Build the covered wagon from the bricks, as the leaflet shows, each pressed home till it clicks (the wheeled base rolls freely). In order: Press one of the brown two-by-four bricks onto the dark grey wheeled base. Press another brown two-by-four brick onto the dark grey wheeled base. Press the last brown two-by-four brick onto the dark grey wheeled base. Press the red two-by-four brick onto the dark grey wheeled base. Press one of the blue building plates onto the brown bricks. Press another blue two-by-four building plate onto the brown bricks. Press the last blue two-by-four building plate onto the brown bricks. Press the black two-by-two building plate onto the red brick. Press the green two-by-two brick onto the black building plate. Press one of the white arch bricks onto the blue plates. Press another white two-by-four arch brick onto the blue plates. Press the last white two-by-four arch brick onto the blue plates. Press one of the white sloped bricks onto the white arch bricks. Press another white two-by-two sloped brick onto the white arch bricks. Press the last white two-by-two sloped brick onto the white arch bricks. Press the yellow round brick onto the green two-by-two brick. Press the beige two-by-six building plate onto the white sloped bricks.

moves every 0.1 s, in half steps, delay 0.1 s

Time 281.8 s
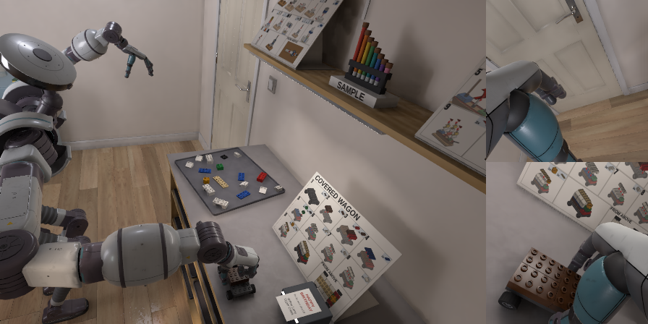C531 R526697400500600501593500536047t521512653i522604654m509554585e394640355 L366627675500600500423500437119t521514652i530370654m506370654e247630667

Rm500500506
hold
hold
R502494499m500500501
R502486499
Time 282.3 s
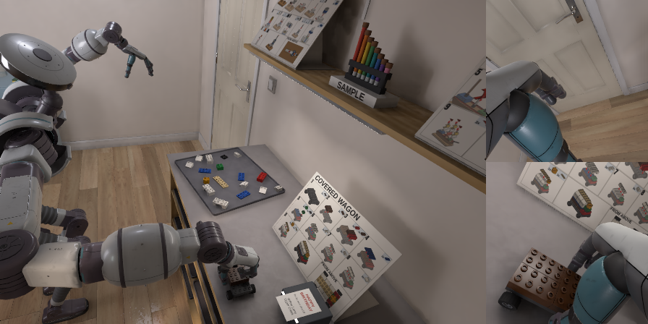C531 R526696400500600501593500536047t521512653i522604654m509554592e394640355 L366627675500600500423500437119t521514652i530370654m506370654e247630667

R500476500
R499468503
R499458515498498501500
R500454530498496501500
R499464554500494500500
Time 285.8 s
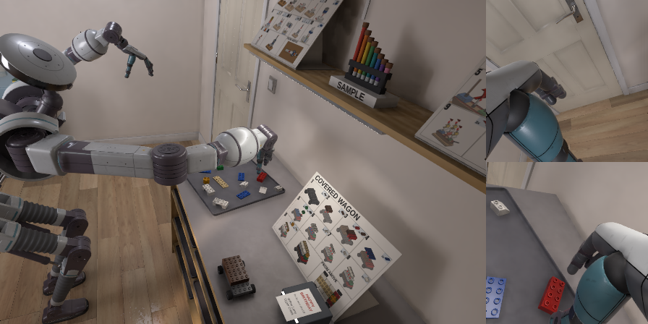C531 R552686554499600499542501591043t521515653i522602654m509554593e460629452 L366626675500600500423500437119t521514652i530370654m506370654e247630667

R505538509
R503526501502498499500
R500514500
hold
hold
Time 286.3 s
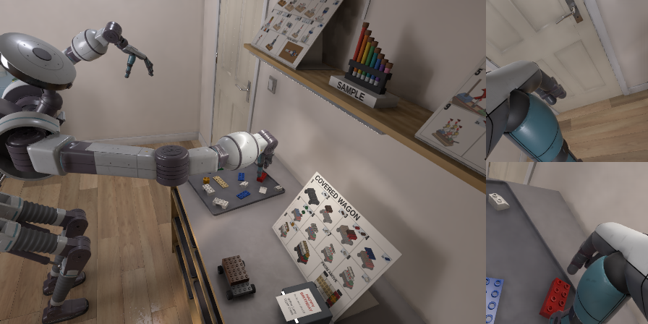C531 R553693556500600500540500592043t521515653i522602654m509554593e461633458 L366627674500600500423500437119t521514652i530370654m506370654e247630667

hold
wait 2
R499506498
R499510498
R497512499
R497510499
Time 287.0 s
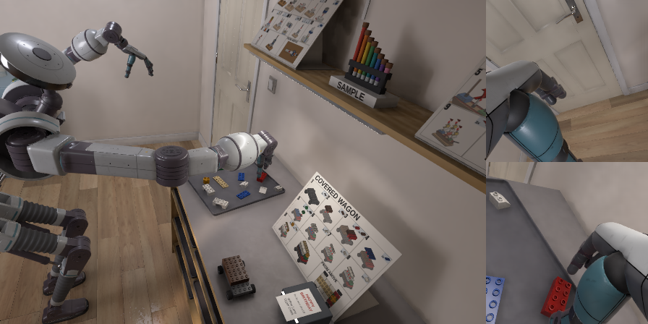C531 R553694556500600500540500591043t521515653i522602654m509554593e461634457 L366627675500600500423500437119t521514652i530370654m506370654e247630667

R499510498
R500510500
R500512500
R500512500499502498500
R502512499
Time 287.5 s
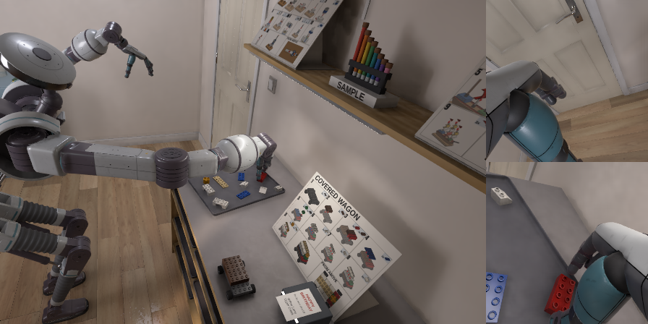C531 R552697556500600500540500592043t521515653i522602654m509554593e461635457 L366627675500600500423500437119t521514652i530370654m506370654e247630667

R500510500500500500500
R498512501
R500512500
R500512500
R500510500
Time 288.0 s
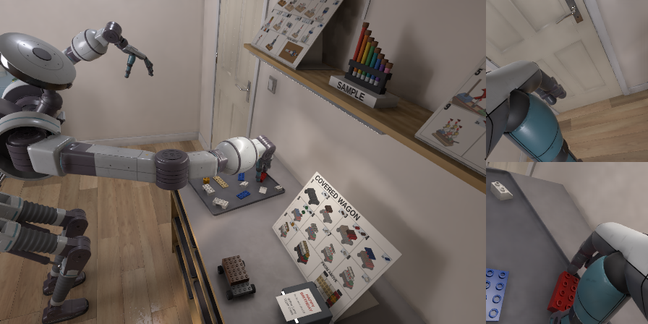C531 R552700556500600500541500591043t521515653i522602654m509554593e461637457 L366627675500600500423500437119t521514652i530370654m506370654e247630667

R500506500
R502502499
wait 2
Rt500501500i500499500
Rt500502500i500498500m500500499
Rt500501500i500499500
Rt500503500i500497500
Rt500505500i500494500
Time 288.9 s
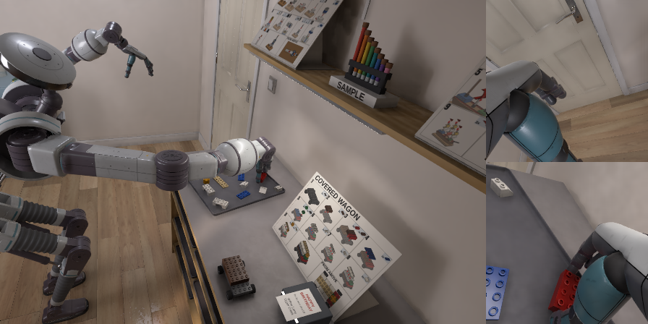C531 R553702556500600500541500591041t521516653i522600654m509554593e461638457 L366627675500600500423500437119t521514652i530370654m506370654e247630667

R500498500t500508500i500491500
Rt500506500i500494500
R500498500t501516498i502485498m500500497
Rt502527495i504475495m500499496
Rt502528495i504473495m500500496
Rt502530494i504471494m500500496
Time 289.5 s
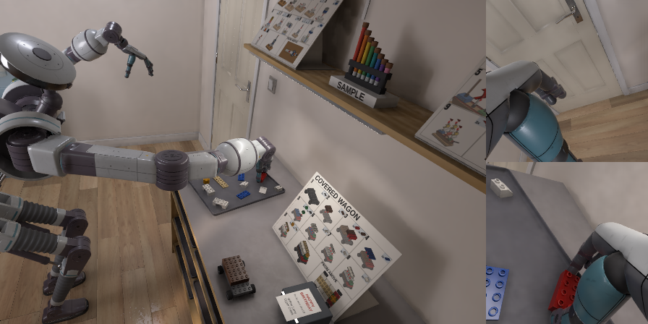C531 R553702556500600500541500591036t521519653i522597654m509554590e461638457 L366627675500600500423500437119t521514652i530370654m506370654e247630667

Rm500500496
Rm500500496
Rm500500496 Le507510502
R500496500
R500492500t503529494m500500496
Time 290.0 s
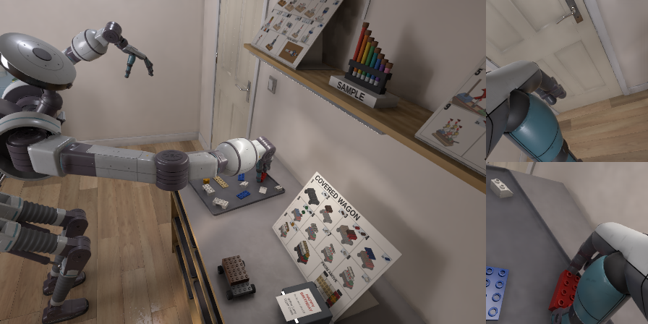C531 R553701556500600500541500591036t521519653i522597654m509554583e461638456 L366627675500600500423500437119t521514652i530370654m506370654e247630667

R500476500
R497472499
R499458496m500502498
R498450490500502500500
R493446475500504500500e496466467
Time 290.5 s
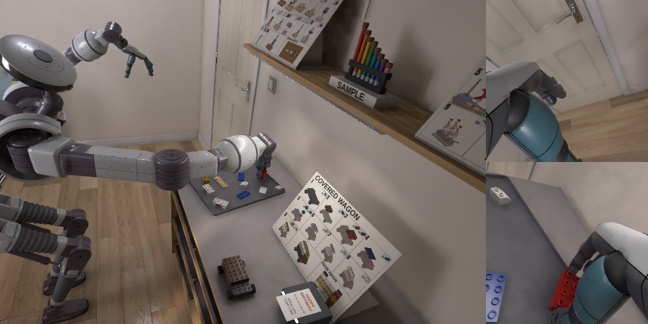C531 R552695556500600500541500591036t521519653i522597654m509555579e461636455 L366627675500600500423500437119t521514652i530370654m506370654e248631667

R487448458499506503500
R477458436501508502500
R470478417500508500500
R469488405500510500500e478484393
R469492403501512502500e473484397
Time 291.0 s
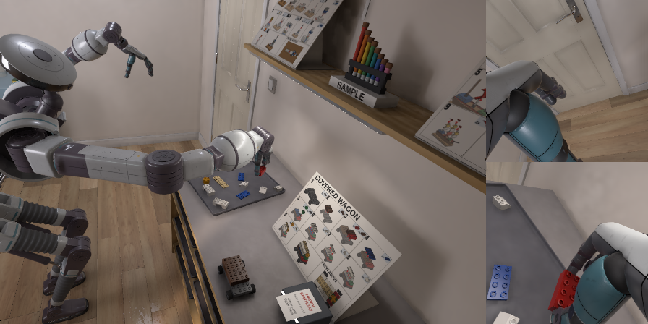C531 R548684542501600500546500589037t521519653i522597654m509556578e458629438 L366627675500600500423500437119t521514652i530370654m506370654e247631667

R467494404501512502500
R465496406501512502500
R465496406499514503500
R467498405499514503500e457496413
R470498407501514502500
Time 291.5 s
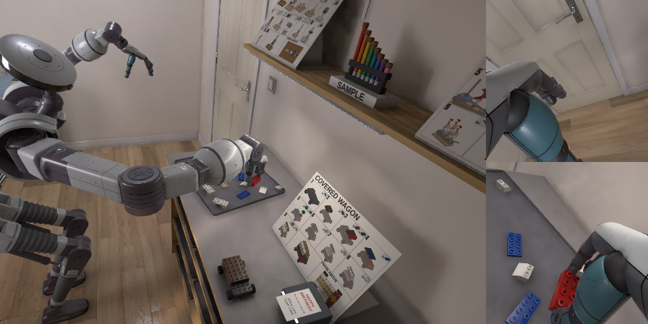C531 R539682517501600500557500582037t521519653i522597654m509556578e449627411 L366627675500600500423500437119t521514652i530370654m506370654e247631667

R470498407500514500500
R467500405498514501500
R469498405499516503500
R473496403501516502500
R479498401501516502500
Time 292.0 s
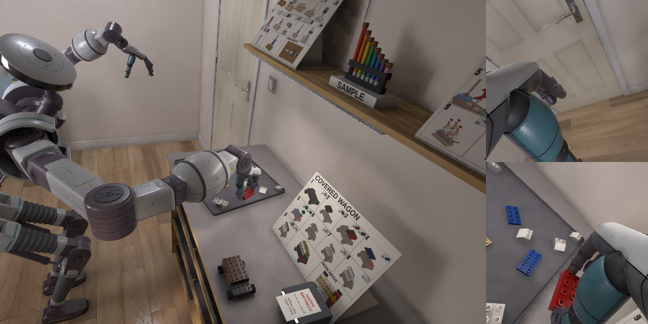C531 R530682491501600500568500574037t521519653i522597654m509556578e435629389 L366627675500600500423500437119t521514652i530370654m506370654e247630667

R482498400498516501500
R484498399498516501500
R487496400499516503500
R491498399501516502500
R493500400500516500500
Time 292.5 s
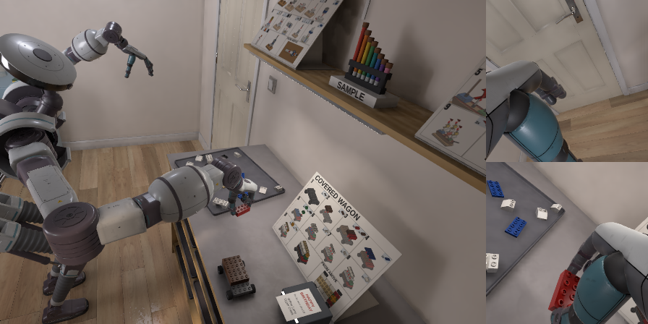C531 R525681464500600500578500563037t521519653i522597654m509556578e420632372 L366627675500600500423500437119t521514652i530370654m506370654e247630667

R495502400498516501500
R498500401498514501500
R501500399500514500500
R505500398500514500500e461516474
R510500398498514501500e467516480
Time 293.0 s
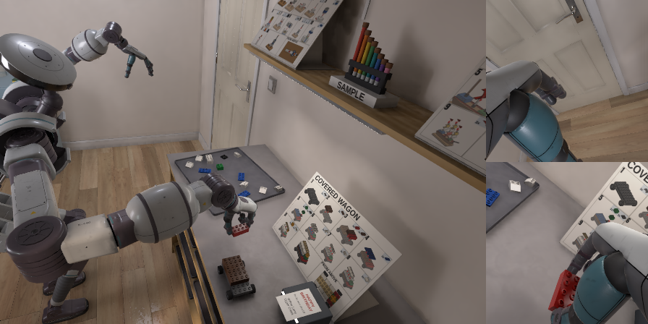C531 R524681437500600500586500551037t521519653i522597654m509556578e407636362 L366627675500600500423500437119t521514652i530370654m506370654e247630667

R512500400498514501500e472512483
R515496401500512500500e476508486 Le503498501
R515500401500510500500e479510489 Le500496500
R512502404498510501500
R510506411498510501500
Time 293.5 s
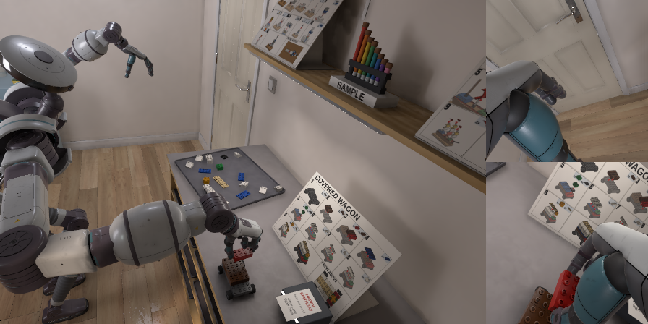C531 R527681410500600500591500541037t521519653i522597654m509556578e399639358 L366627675500600500423500437119t521514652i530370654m506370654e248631667

R508512423500508500500
R507524444
R504538464497504499500
R502540482
R498534494
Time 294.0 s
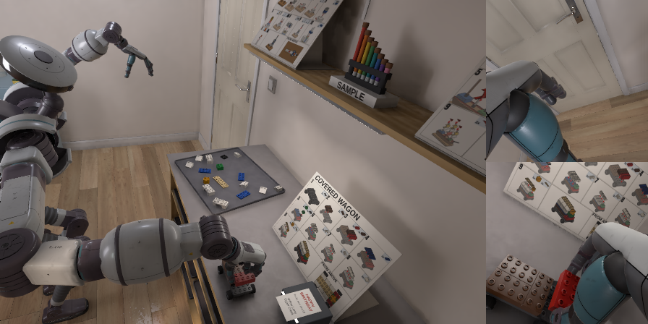C531 R529686392500600500594500535037t521520653i522597654m509556578e396640356 L366626675500600500423500437119t521514652i530370654m506370654e248631667

R498524501
R499514503
R501506502
hold
hold
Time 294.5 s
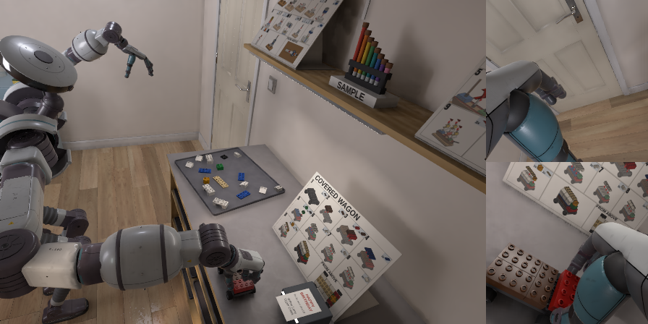C531 R529692392500600499594500534037t521520653i522597654m509556578e395640355 L366627675500600500423500437119t521514652i530370654m506370654e248631667

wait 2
R498502501
R499504503t504529494
R498506505502498499500
R498506505
R499506503
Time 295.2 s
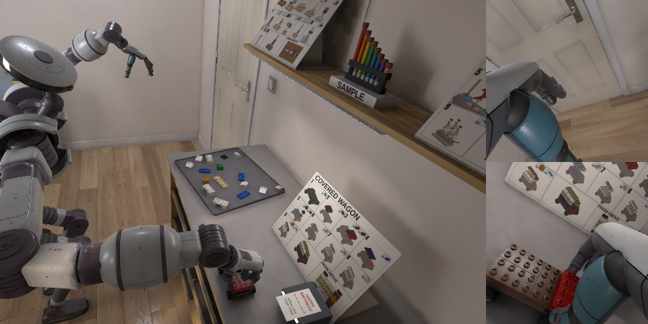C531 R529693392500600500594500535037t523520653i522597654m509556578e395640355 L366627675500600500423500437119t521514652i530370654m506370654e248631667

R499504503
hold
R500502500
R500504500
R500506500
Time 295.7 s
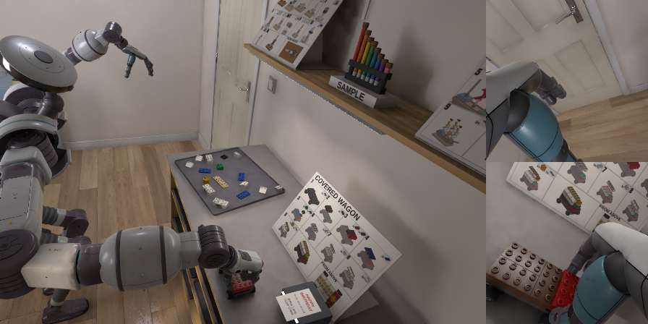C531 R529693393500600500594500535037t523520653i522597654m509556578e395640355 L366627675500600500423500437119t521514652i530370654m506370654e248631667

hold
R502502499t501529494
R500502500
R500504500
R499506498
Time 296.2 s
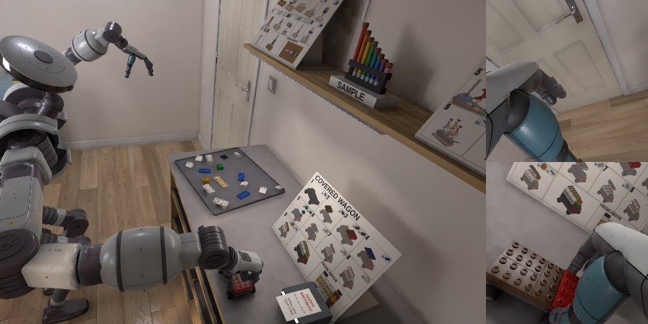C531 R529694393500600500594500535037t522520653i522597654m509556578e395640355 L366627675500600500423500437119t521514652i530370654m506370654e248631667

hold
R500500500
hold
hold
hold
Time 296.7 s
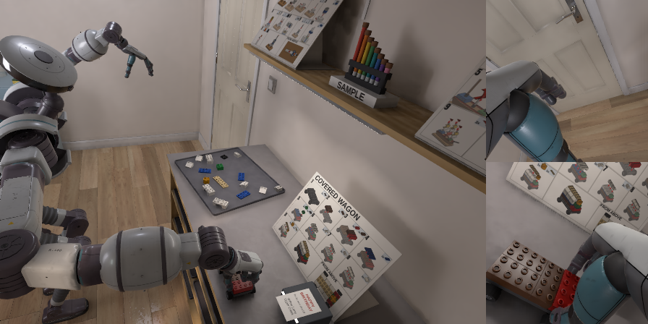C531 R529694393500600500594500535037t522520653i522597654m509556578e395640355 L366627675500600500423500437119t521514652i530370654m506370654e248631667

hold
hold
hold
R500504500
R500510500
R499516498
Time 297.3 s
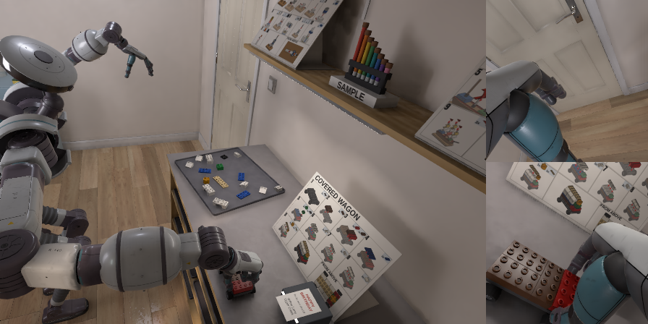C531 R529694393500600500594499535037t522520653i522597654m509556578e395640355 L366627675500600500423500437119t521514652i530370654m506370654e248631667

R499522498
R499526498
R501530497
R501532497
R501530497
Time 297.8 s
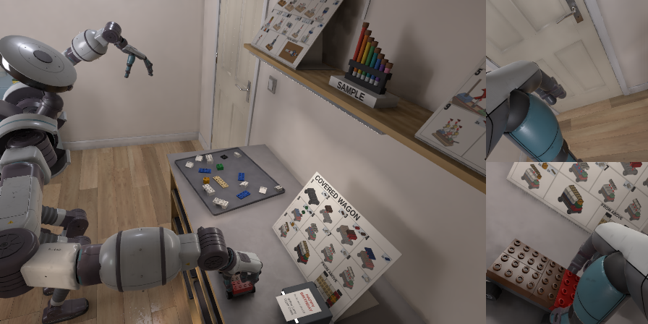C531 R528696393501600500594499535037t522520653i522597654m509556578e395640355 L366627675500600500423500437119t521514652i530370654m506370654e248631667

R500534496
R500534496
R500536496
R500538496
hold
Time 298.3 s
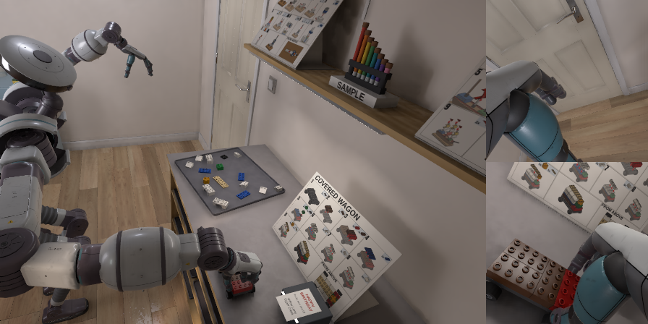C531 R528696393501600500594499535037t522519653i521596654m509556578e395640355 L366627675500600500423500437119t521514652i530370654m506370654e248631667

R500540496
hold
hold
hold
R503514497501500502500
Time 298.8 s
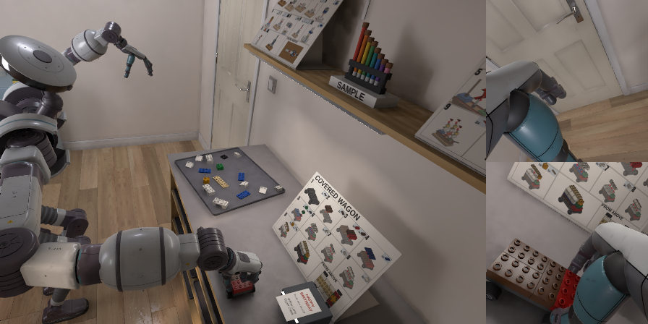C531 R528696393502600501594498535037t522519653i521596654m509556578e395640355 L365627675500600500423500437119t521514652i530370654m506370654e248631667

R502520495
R502516495499500503500
R499508496
R499504498
R501502497
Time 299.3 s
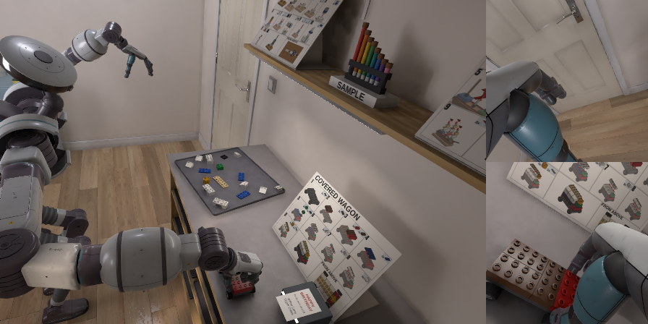C531 R529696393501600500594499535037t522519653i522596654m509556578e395640355 L366627675500600500423500437119t521514652i530370654m506370654e248631667

R499502498
R499502498
hold
hold
Rt502524496i503477496
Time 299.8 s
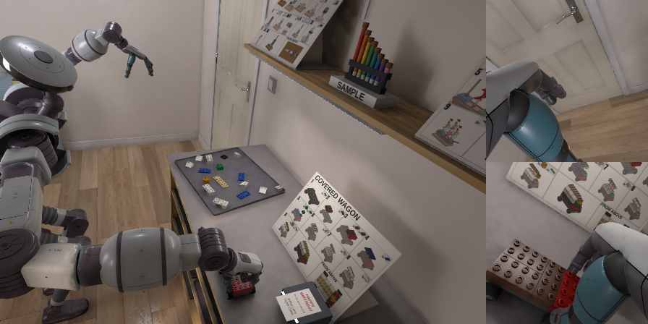C531 R529696393501600500594499535037t522519653i522596654m509556578e395640355 L366627675500600500423500437119t521514652i530370654m506370654e248631667

Rt500509499i501491499
Rt500499500i500501500
hold
Rt500499500
Rt500499500i500499500
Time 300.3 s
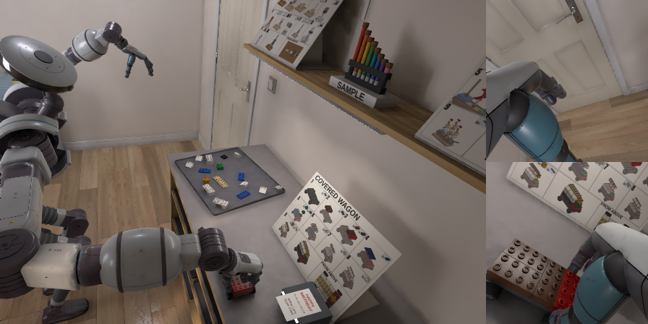C531 R529696393500600500594500535040t521517653i521599654m509556578e395640355 L366627675500600500423500437119t521514652i530370654m506370654e248631667

Rt500497500i500501500
Rt500493500i500506500m500499504
Rt500495500i500507500m500499507
Rt500498500i500504500m500500507
Rm500500508
Ri500499500m500500507
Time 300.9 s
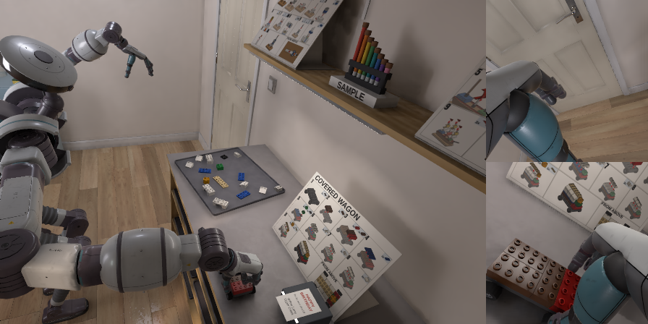C531 R529696392500600500594500535049t522512653i521605654m509555585e395640355 L366627675500600500423500437119t521514652i530370654m506370654e248631667

Rm500499506
hold
hold
R500494500
R500488500
R500478500
